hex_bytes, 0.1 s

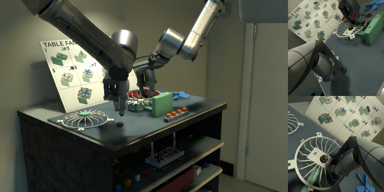R 3 284 1146, -1 100 -1, -73 0 69, 7, tips 16 32 134, 17 63 135, 7 47 75, -11 43 66. L -83 278 925, 0 100 0, 38 0 -92, 19, tips 14 -26 134, 16 -75 135, 7 -46 80, -11 -44 71. Camera 346, 0 25 97, 100 2 0

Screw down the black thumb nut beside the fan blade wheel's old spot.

7FA7FB800815804AD1FFF8008008008008008008008008008008007F17FF800800800800800D1D800800800800800800800800800800800800
